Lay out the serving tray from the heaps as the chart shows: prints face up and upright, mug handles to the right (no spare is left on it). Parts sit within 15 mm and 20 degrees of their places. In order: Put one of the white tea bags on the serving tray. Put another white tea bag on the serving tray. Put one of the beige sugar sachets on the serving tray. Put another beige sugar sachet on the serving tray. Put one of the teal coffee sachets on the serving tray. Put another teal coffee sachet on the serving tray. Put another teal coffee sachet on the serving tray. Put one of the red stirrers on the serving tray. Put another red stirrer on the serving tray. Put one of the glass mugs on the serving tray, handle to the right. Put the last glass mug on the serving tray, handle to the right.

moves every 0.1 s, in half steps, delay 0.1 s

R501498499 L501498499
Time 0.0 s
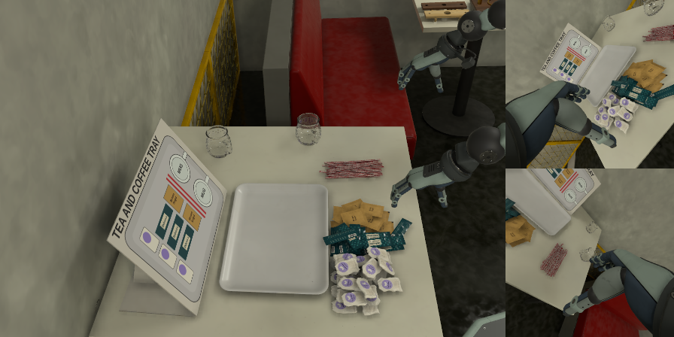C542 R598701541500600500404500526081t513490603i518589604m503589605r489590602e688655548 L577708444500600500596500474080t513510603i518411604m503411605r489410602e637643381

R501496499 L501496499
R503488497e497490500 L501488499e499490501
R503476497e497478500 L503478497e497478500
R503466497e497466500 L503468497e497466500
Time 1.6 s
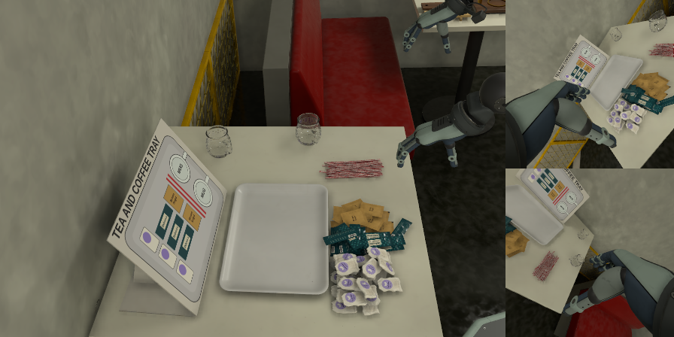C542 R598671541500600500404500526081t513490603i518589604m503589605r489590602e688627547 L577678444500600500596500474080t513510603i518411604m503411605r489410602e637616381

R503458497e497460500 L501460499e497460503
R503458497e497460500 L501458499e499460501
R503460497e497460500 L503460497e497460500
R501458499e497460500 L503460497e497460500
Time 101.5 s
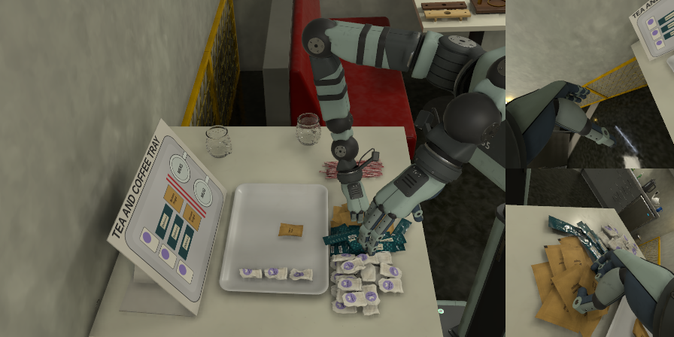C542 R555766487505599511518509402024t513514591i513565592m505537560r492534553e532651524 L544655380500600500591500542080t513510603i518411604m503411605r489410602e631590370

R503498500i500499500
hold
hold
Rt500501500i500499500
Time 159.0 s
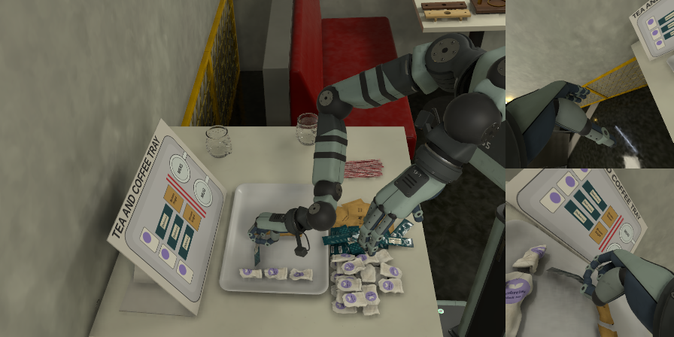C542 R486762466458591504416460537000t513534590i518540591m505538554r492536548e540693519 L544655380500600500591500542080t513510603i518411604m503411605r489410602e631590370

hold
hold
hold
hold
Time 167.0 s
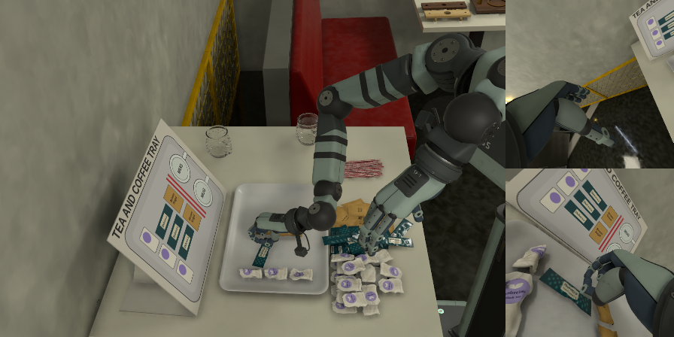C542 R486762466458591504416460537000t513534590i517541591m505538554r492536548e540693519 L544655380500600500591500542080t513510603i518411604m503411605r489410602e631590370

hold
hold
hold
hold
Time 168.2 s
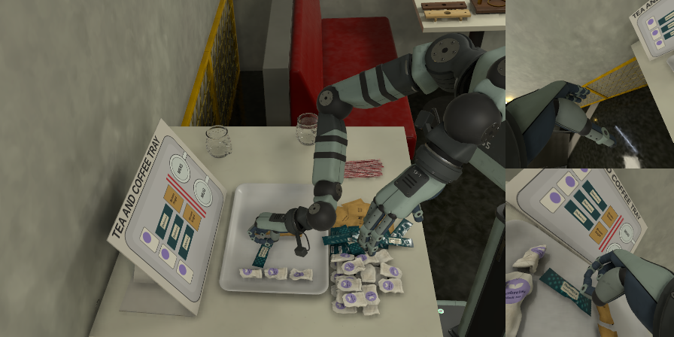C542 R486762466458591504416460537000t513534590i517541591m505538554r492536548e540693519 L544655380500600500591500542080t513510603i518411604m503411605r489410602e631590370

hold
hold
hold
hold
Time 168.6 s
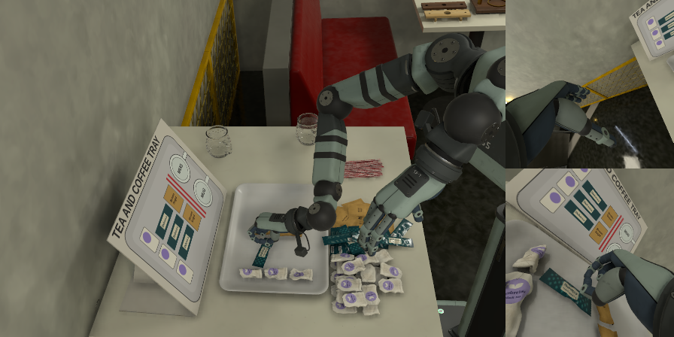C542 R486762466458591504416460537000t513534590i517541591m505538554r492536548e540693519 L544655380500600500591500542080t513510603i518411604m503411605r489410602e631590370

hold
hold
hold
hold
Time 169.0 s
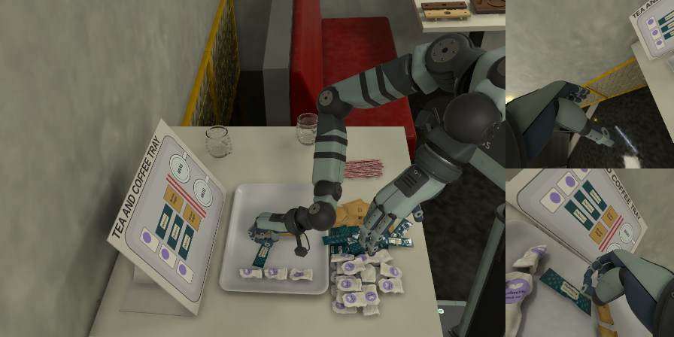C542 R486762466458591504416460537000t513534590i517541591m505538555r492536548e540693519 L544655380500600500591500542080t513510603i518411604m503411605r489410602e631590370

hold
hold
hold
hold
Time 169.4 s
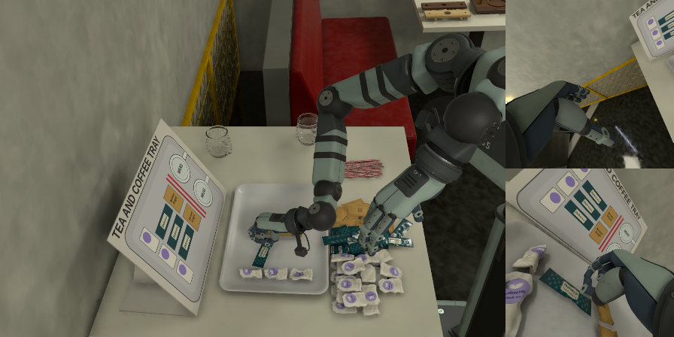C542 R486762466458591504416460537000t513534590i517541591m505538554r492536548e540693519 L544655380500600500591500542080t513510603i518411604m503411605r489410602e631590370

hold
hold
hold
hold
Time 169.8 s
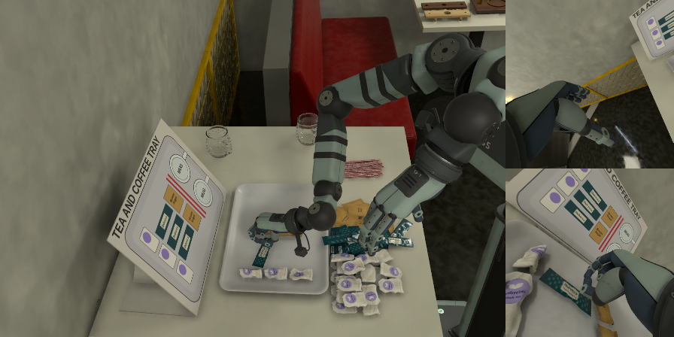C542 R486762466458591504416460537000t513534590i517541591m505538554r492536548e540693519 L544655380500600500591500542080t513510603i518411604m503411605r489410602e631590370

hold
hold
hold
hold
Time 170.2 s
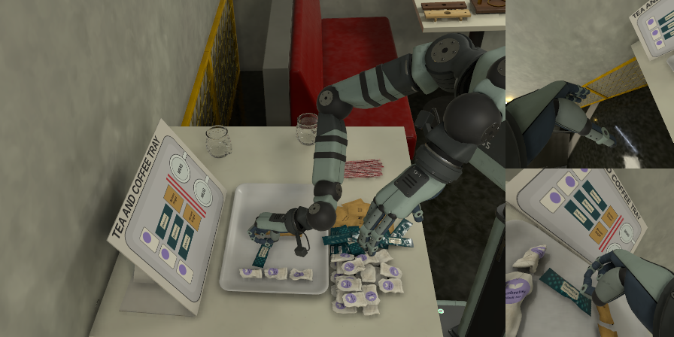C542 R486762466458591504416460537000t513534590i517541591m505538555r492536548e540693519 L544655380500600500591500542080t513510603i518411604m503411605r489410602e631590370

hold
hold
hold
hold
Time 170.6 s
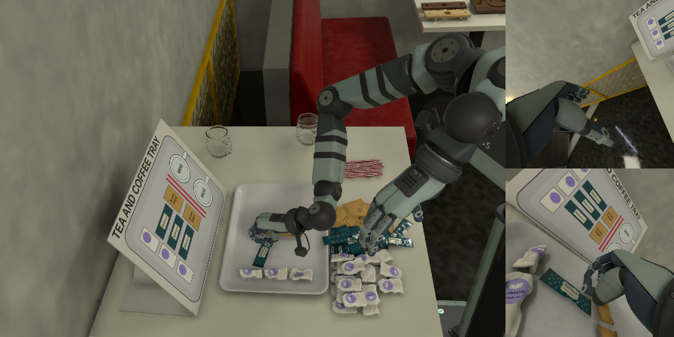C542 R486762466458591504416460537000t513534590i517541591m505538554r492536548e540693519 L544655380500600500591500542080t513510603i518411604m503411605r489410602e631590370

hold
hold
hold
hold
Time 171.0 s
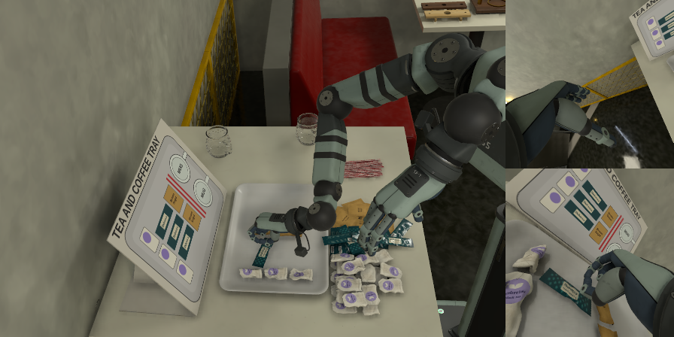C542 R486762466458591504416460537000t513534590i517541591m505538554r492536548e540693519 L544655380500600500591500542080t513510603i518411604m503411605r489410602e631590370

hold
hold
hold
hold
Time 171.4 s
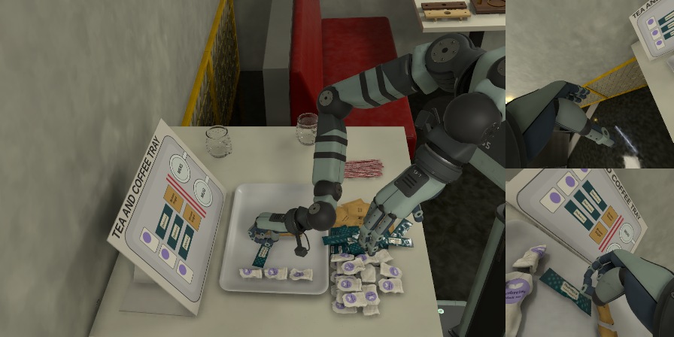C542 R486762466458591504416460537000t513534590i517541591m505538554r492536548e540693519 L544655380500600500591500542080t513510603i518411604m503411605r489410602e631590370

hold
hold
hold
hold
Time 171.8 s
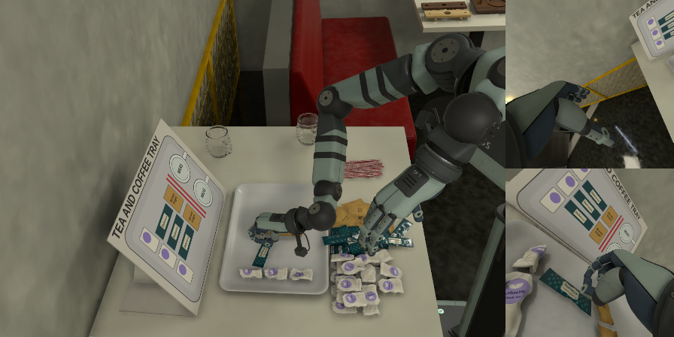C542 R486762466458591504416460537000t513534590i517541591m505538554r492536548e540693519 L544655380500600500591500542080t513510603i518411604m503411605r489410602e631590370

hold
hold
hold
hold
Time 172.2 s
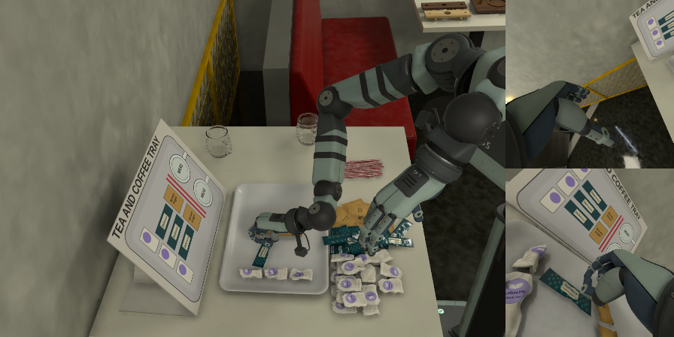C542 R486762466458591504416460537000t513534590i517541591m505538554r492536548e540693519 L544655380500600500591500542080t513510603i518411604m503411605r489410602e631590370

hold
hold
hold
hold
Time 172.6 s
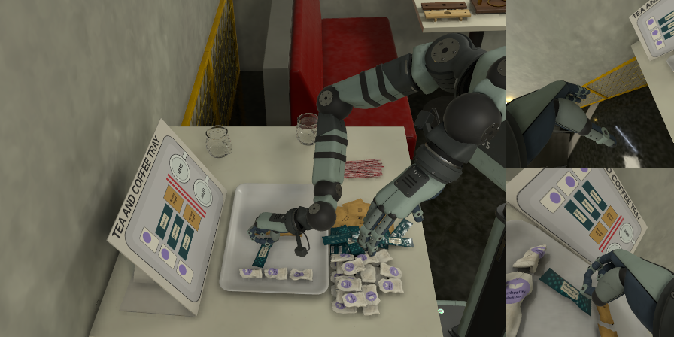C542 R486762466458591504416460537000t513534590i517541591m505538554r492536548e540693519 L544655380500600500591500542080t513510603i518411604m503411605r489410602e631590370

hold
hold
hold
hold
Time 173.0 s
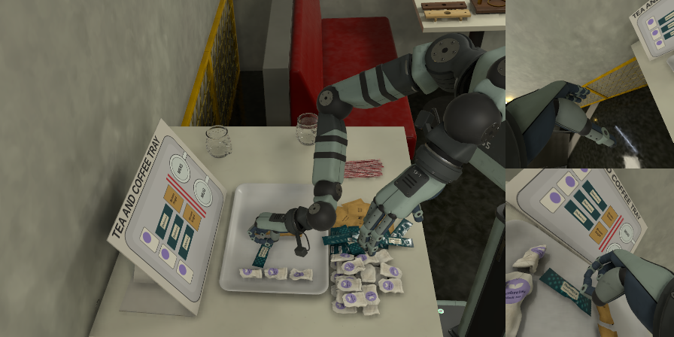C542 R486762466458591504416460537000t513534590i517541591m505538555r492536548e540693519 L544655380500600500591500542080t513510603i518411604m503411605r489410602e631590370

hold
hold
hold
hold
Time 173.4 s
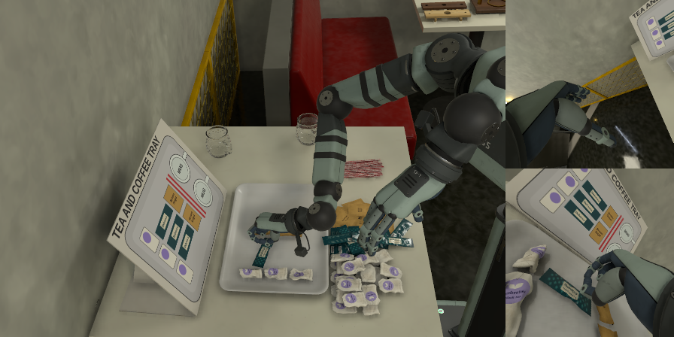C542 R486762466458591504416460537000t513534590i517541591m505538554r492536548e540693519 L544655380500600500591500542080t513510603i518411604m503411605r489410602e631590370

hold
hold
hold
hold
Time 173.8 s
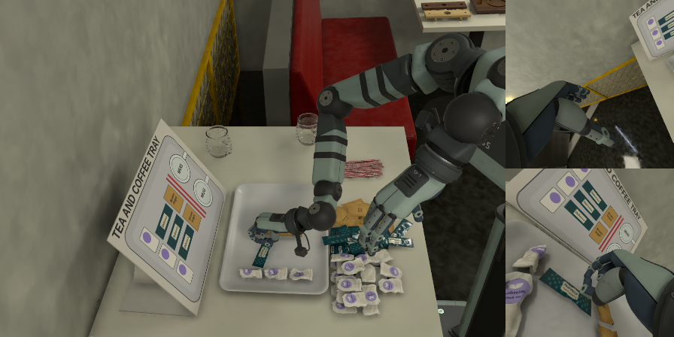C542 R486762466458591504416460537000t513534590i517541591m505538554r492536548e540693519 L544655380500600500591500542080t513510603i518411604m503411605r489410602e631590370

hold
hold
hold
hold
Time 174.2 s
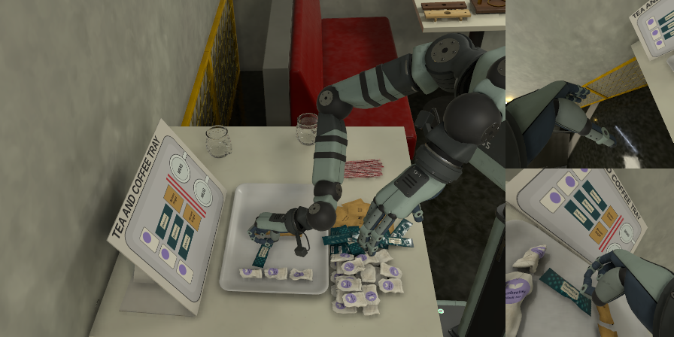C542 R486762466458591504416460537000t513534590i517541591m505538555r492536548e540693519 L544655380500600500591500542080t513510603i518411604m503411605r489410602e631590370

hold
hold
hold
hold
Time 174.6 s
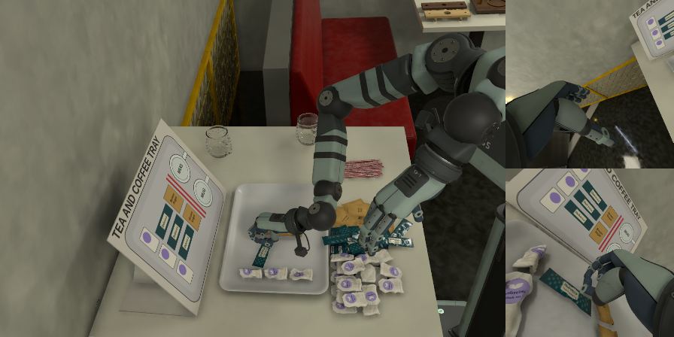C542 R486762466458591504416460537000t513534590i517541591m505538554r492536548e540693519 L544655380500600500591500542080t513510603i518411604m503411605r489410602e631590370

hold
hold
hold
hold
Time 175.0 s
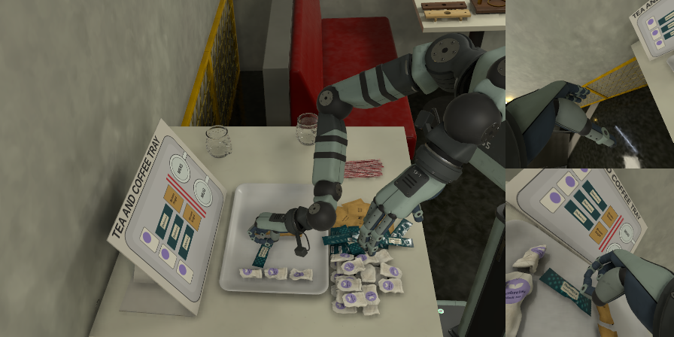C542 R486762466458591504416460537000t513534590i517541591m505538554r492536548e540693519 L544655380500600500591500542080t513510603i518411604m503411605r489410602e631590370

hold
hold
hold
hold
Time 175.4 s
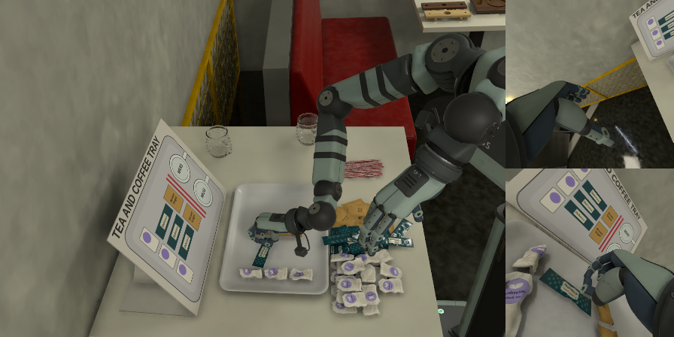C542 R486762466458591504416460537000t513534590i517541591m505538555r492536548e540693519 L544655380500600500591500542080t513510603i518411604m503411605r489410602e631590370

hold
hold
hold
hold
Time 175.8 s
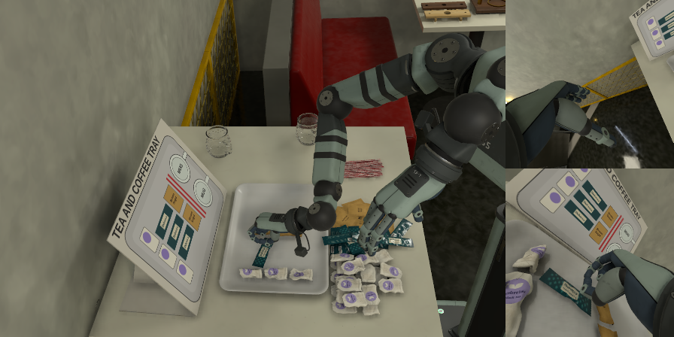C542 R486762466458591504416460537000t513534590i517541591m505538554r492536548e540693519 L544655380500600500591500542080t513510603i518411604m503411605r489410602e631590370

hold
hold
hold
hold
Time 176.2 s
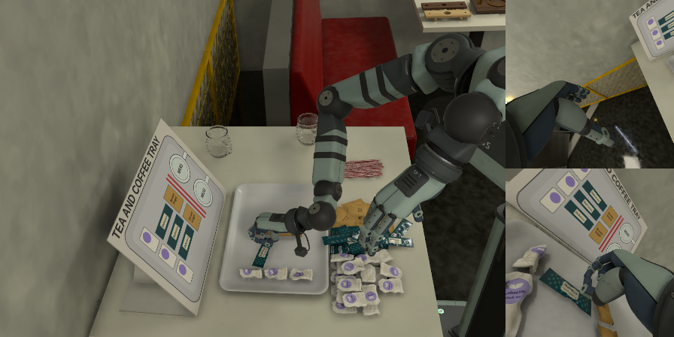C542 R486762466458591504416460537000t513534590i517541591m505538554r492536548e540693519 L544655380500600500591500542080t513510603i518411604m503411605r489410602e631590370

hold
hold
hold
hold
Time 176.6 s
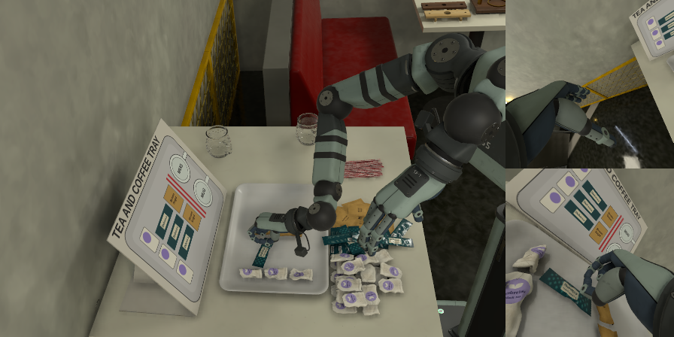C542 R486762466458591504416460537000t513534590i517541591m505538554r492536548e540693519 L544655380500600500591500542080t513510603i518411604m503411605r489410602e631590370

hold
hold
hold
hold
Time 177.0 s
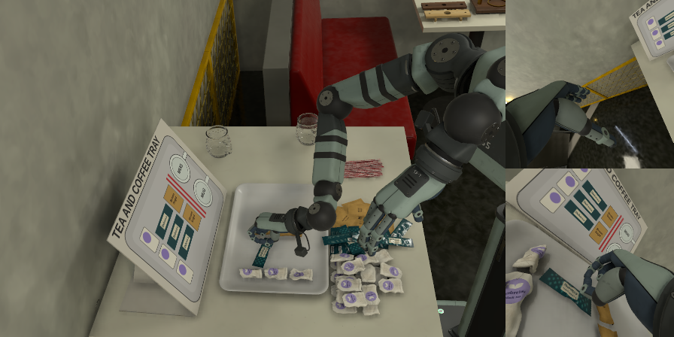C542 R486762466458591504416460537000t513534590i517541591m505538554r492536548e540693519 L544655380500600500591500542080t513510603i518411604m503411605r489410602e631590370

hold
hold
hold
hold
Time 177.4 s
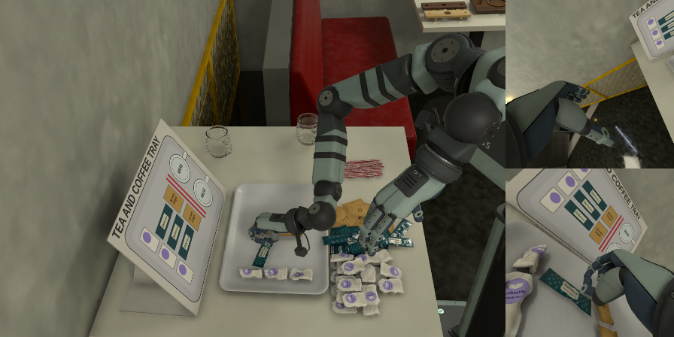C542 R486762466458591504416460537000t513534590i517541591m505538555r492536548e540693519 L544655380500600500591500542080t513510603i518411604m503411605r489410602e631590370

hold
hold
hold
hold
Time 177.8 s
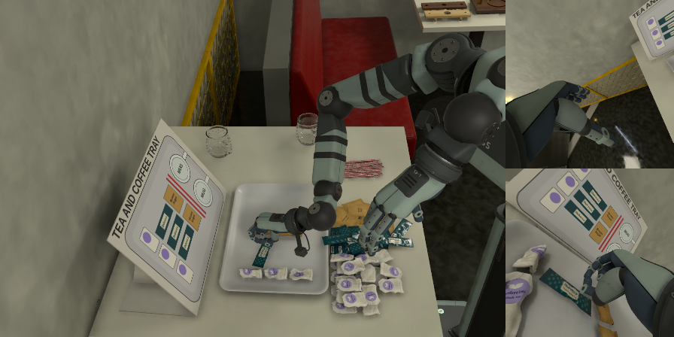C542 R486762466458591504416460537000t513534590i517541591m505538554r492536548e540693519 L544655380500600500591500542080t513510603i518411604m503411605r489410602e631590370

hold
hold
hold
hold
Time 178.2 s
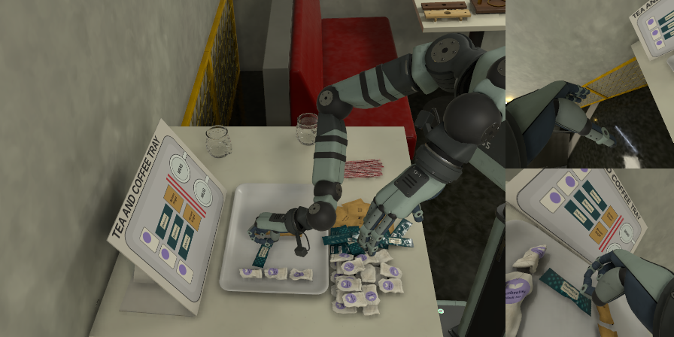C542 R486762466458591504416460537000t513534590i517541591m505538554r492536548e540693519 L544655380500600500591500542080t513510603i518411604m503411605r489410602e631590370

hold
hold
hold
hold
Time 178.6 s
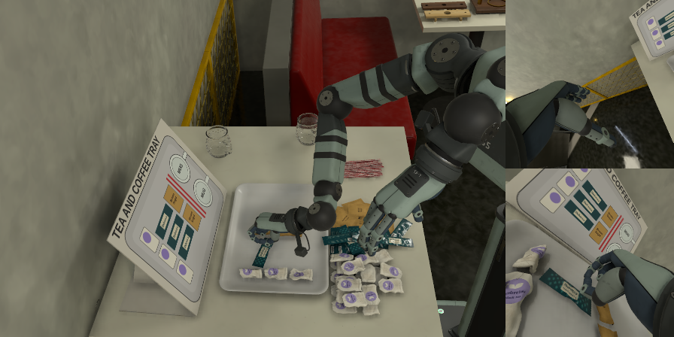C542 R486762466458591504416460537000t513534590i517541591m505538554r492536548e540693519 L544655380500600500591500542080t513510603i518411604m503411605r489410602e631590370

hold
hold
hold
hold
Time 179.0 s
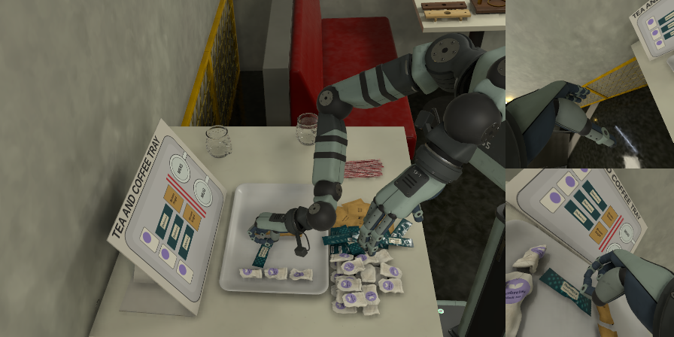C542 R486762466458591504416460537000t513534590i517541591m505538554r492536548e540693519 L544655380500600500591500542080t513510603i518411604m503411605r489410602e631590370

hold
hold
hold
hold
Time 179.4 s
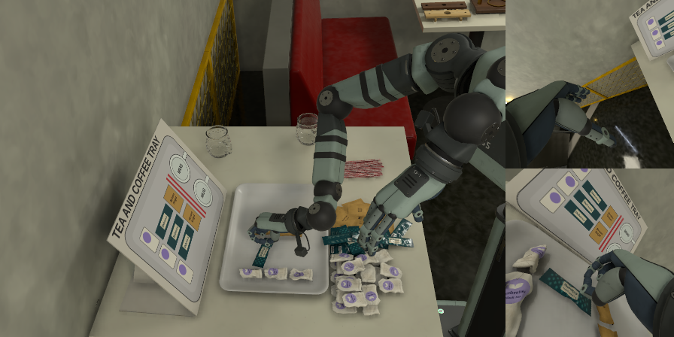C542 R486762466458591504416460537000t513534590i517541591m505538554r492536548e540693519 L544655380500600500591500542080t513510603i518411604m503411605r489410602e631590370

hold
hold
hold
hold
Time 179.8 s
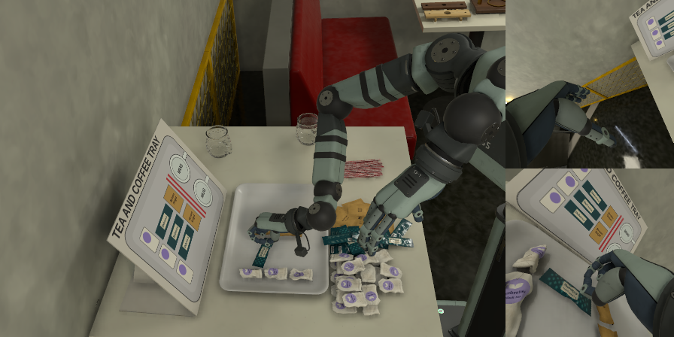C542 R486762466458591504416460537000t513534590i517541591m505538554r492536548e540693519 L544655380500600500591500542080t513510603i518411604m503411605r489410602e631590370

hold
hold
hold
hold
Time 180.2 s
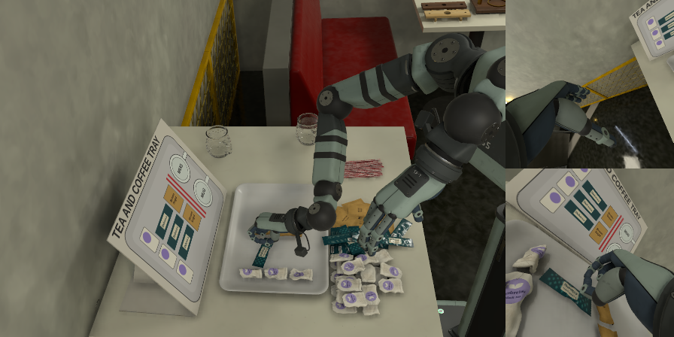C542 R486762466458591504416460537000t513534590i517541591m505538555r492536548e540693519 L544655380500600500591500542080t513510603i518411604m503411605r489410602e631590370

hold
hold
hold
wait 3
R506498500497512497500
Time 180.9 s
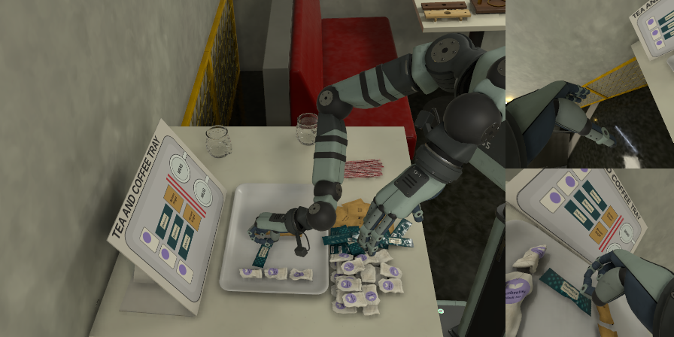C542 R486762466458591504416460537000t513534590i517541591m505538554r492536548e540693519 L544655380500600500591500542080t513510603i518411604m503411605r489410602e631590370

R511498500495526491500
R513500502493532490500
R513500502492534488500
R514500500492536488500
